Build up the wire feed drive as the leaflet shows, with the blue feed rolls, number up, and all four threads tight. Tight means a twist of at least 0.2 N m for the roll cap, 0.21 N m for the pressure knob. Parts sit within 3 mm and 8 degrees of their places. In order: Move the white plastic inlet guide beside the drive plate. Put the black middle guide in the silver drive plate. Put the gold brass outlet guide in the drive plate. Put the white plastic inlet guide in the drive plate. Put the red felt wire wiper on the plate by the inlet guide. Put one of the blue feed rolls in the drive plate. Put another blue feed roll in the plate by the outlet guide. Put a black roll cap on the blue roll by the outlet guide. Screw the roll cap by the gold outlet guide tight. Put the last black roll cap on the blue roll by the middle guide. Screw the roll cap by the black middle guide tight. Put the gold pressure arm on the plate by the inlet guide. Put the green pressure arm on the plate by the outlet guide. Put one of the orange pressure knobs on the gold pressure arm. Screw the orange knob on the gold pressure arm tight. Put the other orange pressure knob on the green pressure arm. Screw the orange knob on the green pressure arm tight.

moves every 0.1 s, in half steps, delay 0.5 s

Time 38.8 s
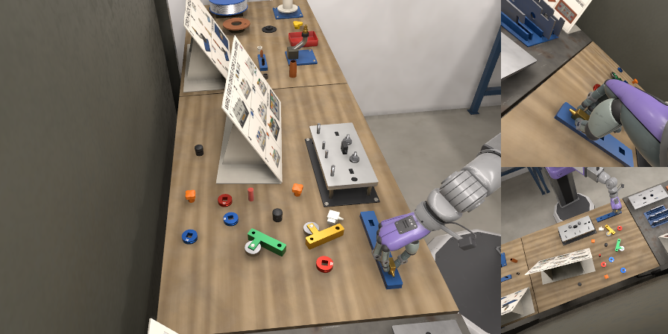C542 R572701389500600499400500492009t515535622i523560622m506559623r492529571l484530561e620648410

R501480503
R501480503
R501482503
R501486503
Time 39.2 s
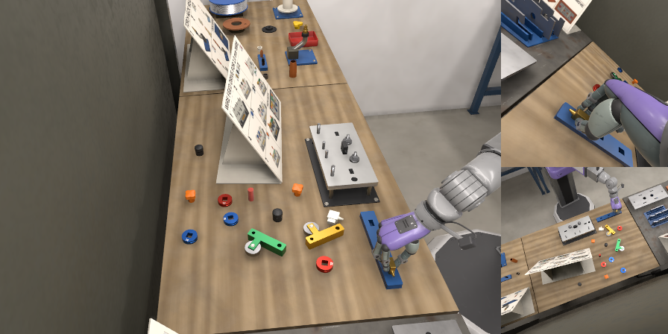C542 R572700389500600499400500491009t515535622i523560622m506559623r492528567l483531558e620647410

R501488503
hold
Rt499508497i499497499r500501498
hold
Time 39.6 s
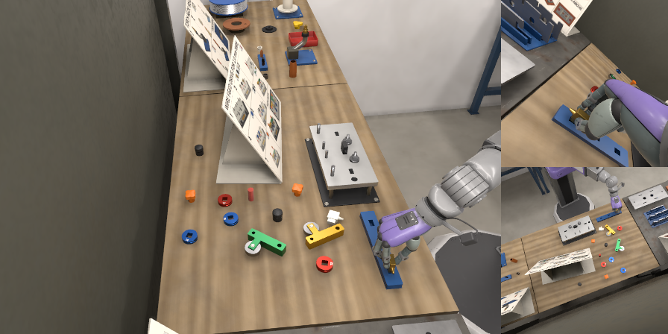C542 R572696389500600499400500492009t516535622i523561622m506558623r492528565l483531557e620644410

hold
R501490505
R500478512
R499464521
